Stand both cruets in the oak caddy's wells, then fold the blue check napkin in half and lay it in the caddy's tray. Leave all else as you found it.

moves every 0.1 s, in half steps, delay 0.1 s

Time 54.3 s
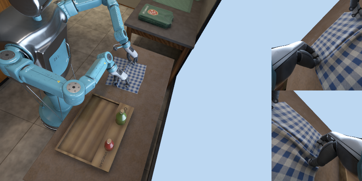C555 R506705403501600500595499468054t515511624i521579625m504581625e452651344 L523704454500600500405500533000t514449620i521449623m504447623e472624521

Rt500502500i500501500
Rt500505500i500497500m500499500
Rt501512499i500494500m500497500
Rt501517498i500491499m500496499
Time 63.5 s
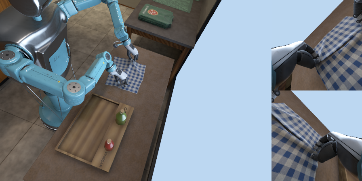C555 R506704403505600498595494468020t515531624i521565626m504566625e452651344 L523699454500600500405500533000t514449620i521449623m504447623e471621522

Rt500488500i500506500m500506500
R497504502t500490501i500501500m500500499
R497504502501500502500t500483501i500506500m500506500
Rt500487501i500501500m500502500
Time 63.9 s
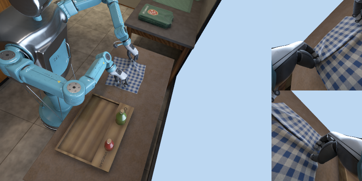C555 R506705403505600498594494468029t515527623i521571625m504571625e452651344 L523699454500600500405500533000t514449620i521449623m504447623e471621522

R496504500t500482500i500507500m500507500
Rt500486501i500502500m500502500
R497506502t500482500i500507500m500507500
R497506502499498503500t500486500i500503500m500503500
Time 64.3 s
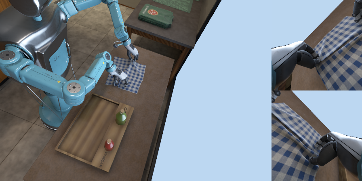C555 R506704403505600499595495468044t515517624i521576626m504576625e452651344 L523699454500600500405500533000t514449620i521449623m504447623e471621522

Rt500482499i500508500m500508500
R497506502i500504500m500504500
R495506503500500500500t500482499i500508500m500508500
Rt500486499
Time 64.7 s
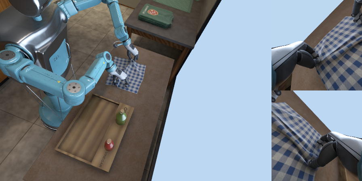C555 R505704404503600499595496468062t515505624i521582626m504582625e452651344 L523699454500600500405500533000t514449620i521449623m504447623e471621522

Rt500483498i500510500m500510500
R496504500500500500500t500489498i500506500m500506500
Rt500489498i500508500m500508500
R498502501500500500500t500495499m500506500
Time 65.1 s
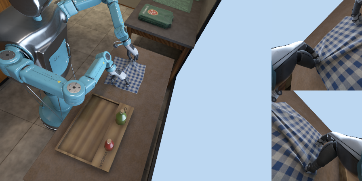C555 R505705404503600499595497468086t515490623i521591626m504591625e452652344 L523699454500600500405500533000t514449620i521449623m504447623e471621522

Rt500506502m500506500
Rt500511503m500506500
Rt500509503m500501500
Rt500511502i500498500m500497500
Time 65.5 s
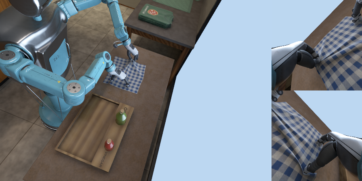C555 R504705404503600499595497468091t515490623i521596626m504595625e452652344 L523699454500600500405500533000t514449620i521449623m504447623e471621522

Rt500514503i500495501m500493500
Rt501521503i500491501m500492500
Rt501519502i500492501
Rt501501499i500505499m500506500
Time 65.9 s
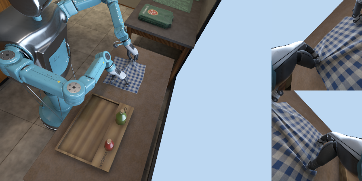C555 R504705404502600499595498468080t515496625i521591627m504590625e452652344 L523699454500600500405500533000t514449620i521449623m504447623e471621522

hold
Rm500507500
Rt500498499
hold
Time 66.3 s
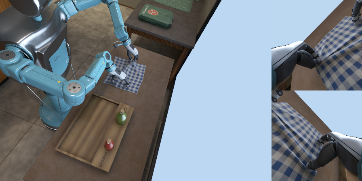C555 R504705404502600499595498468083t515497624i521595626m504596625e452652344 L523699453500600500405500533000t514449620i521449623m504447623e471621522

hold
R499502498500500500500
Rt501500501
R500502500
Rt500500501
hold
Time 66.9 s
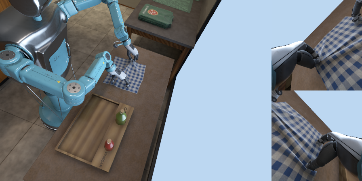C555 R504705404502600499595498468084t515498624i521596626m504596625e452652344 L523699454500600500405500533000t514449620i521449623m504447623e471621522

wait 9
Rt500500499
hold
hold
Rt499500500
hold
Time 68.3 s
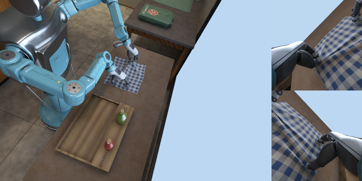C555 R504705404502600499595498468084t515498624i521596626m504596625e452652344 L523699454500600500405500533000t514449620i521449623m504447623e471621522

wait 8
Rt500500501
hold
hold
hold
hold
hold
Rt500499499
hold
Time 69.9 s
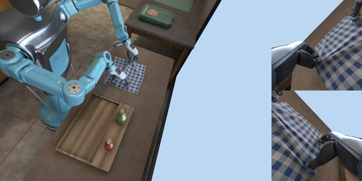C555 R504705404502600499595498468083t515498625i521596626m504596625e452652344 L523699454500600500405500533000t514449620i521449623m504447623e471621522

hold
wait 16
Rt499500501
hold
hold
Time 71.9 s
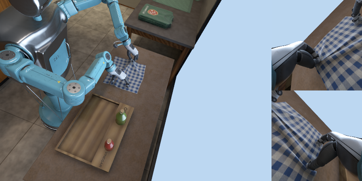C555 R504705404502600499595498468084t515498625i521596626m504596625e452652344 L523699454500600500405500533000t514449620i521449623m504447623e471621522

R500494500500500500500
R500486500t500499499i500498500m500497500
R500480500500500500500t500505499i500496500m500495500
R500480500t500508499i500496500m500495500
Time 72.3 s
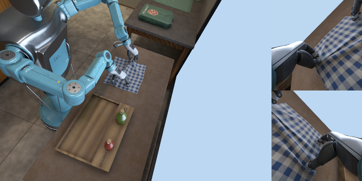C555 R504703404502600500595498468082t515498625i521595626m504595625e452651344 L523699453500600500405500533000t514449620i521449623m504447623e471621522

R500488500t500503500i500496500m500495500
Rt500503500i500496500m500496500
Rt500503500i500499500m500499500
Rt501511500i500495500m500498500
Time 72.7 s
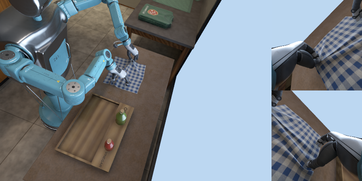C555 R504701404501600500595499468071t515504624i521590626m504589625e452650344 L523699454500600500405500533000t514449620i521449623m504447623e471621522

Rt500503500i500496500m500495500
Rt500506500i500491500m500490500
Rt500508500i500489500m500488500
Rt500510500i500489500m500490500
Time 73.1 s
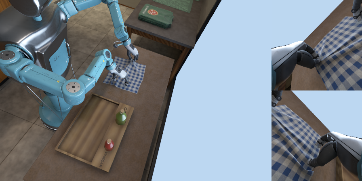C555 R504701404501600500595498468058t515511625i521583626m504582625e452650344 L523699454500600500405500533000t514449620i521449623m504447623e471621522

Rt501511499i500494499m500497499
Rt500499500i500498500m500498500
Rt500498500i500499500
Rt500508498i500492499m500496499
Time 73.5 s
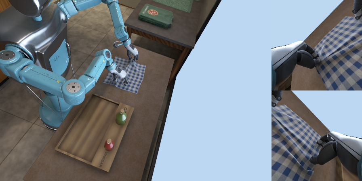C555 R504701404501600500595498468042t516519624i521575625m504576625e452650344 L523699454500600500405500533000t514449620i521449623m504447623e471621522

Rt500502500i500499500m500499500
R500506500t500507499i500496499m500498499
R500514500t500496501i500503501m500501501
R500520500
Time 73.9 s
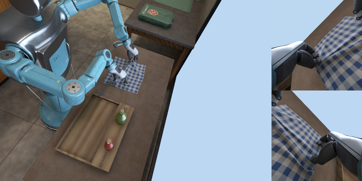C555 R504702404502600500595498468035t515523624i521571625m504573625e452650344 L523699454500600500405500533000t514449620i521449623m504447623e471621522

R500518500
R500514500i500501500
R500510500
hold
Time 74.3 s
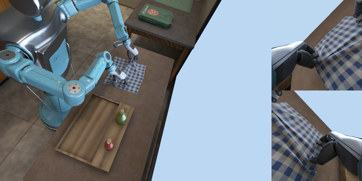C555 R504704404502600500595498468040t515520624i521574626m504574625e452652344 L523699454500600500405500533000t514449620i521450623m504447623e471621522

hold
Ri500499500
Rt500505499i500496499m500498499
Rt501510499i500493499m500496499
Rt501514498i500492499m500495499
Rt502516497i500492498m500495499
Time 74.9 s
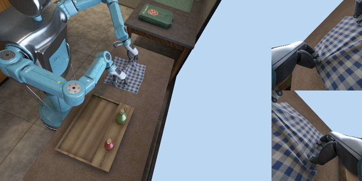C555 R504705404501600500595499468036t515521624i521570625m504573625e452652344 L523699454500600500405500533000t514449620i521450623m504447623e471621522

R502506496t502519496i500490498m500494499
Rm500495499
Rt500507499m500496500
Rt499499501i500500501
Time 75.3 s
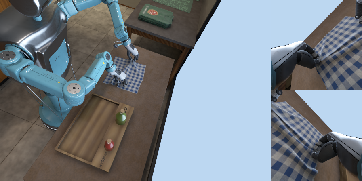C555 R504705404501600500595499468009t517539621i521559623m504567624e452652344 L523699454500600500405500533000t514449620i521450623m504447623e471621522

Rt499496502i500502501
Rt499493502i500504502m500499501
Rt499492503i500505502m500502502
Rt499490503i500506502m500499502
Rt499490502
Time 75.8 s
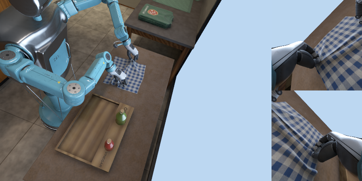C555 R504705404502600500595498468013t516536623i521561624m504566625e452652344 L523699454500600500405500533000t514449620i521450623m504447623e471621522

Rt499490502i500505501
Rt500491501i500501500
Rt500492501
Rt500492501
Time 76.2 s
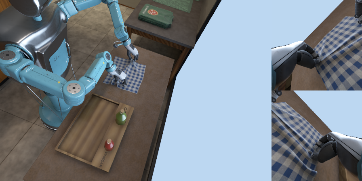C555 R505705404502600500595498468020t515531624i521566626m504564626e452652344 L523699454500600500405500533000t514449620i521450623m504447623e471621522

Ri500499500
Rm499501500
hold
hold
Rt500494502m500501500
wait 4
